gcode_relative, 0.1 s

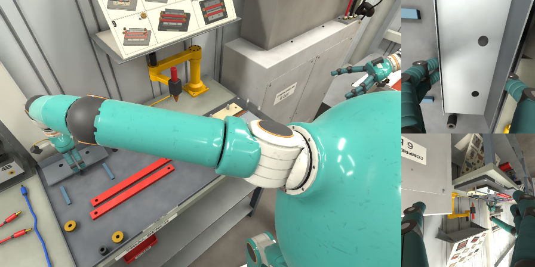R 398 -284 151, 26 79 -56, -95 31 0, 126, tips 0 -75 146, 12 74 147, -12 74 147. L 431 697 22, -1 0 -100, 93 38 -1, 82, tips 0 50 146, 12 -49 147, -12 -50 147. Base. Camera -146 431 683, 64 -20 -74, -29 -96 0

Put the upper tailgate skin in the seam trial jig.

T2 G91 G1 X0.0 Y0.0 Z0.6 A0.0 B0.0 C0.0 S65.7
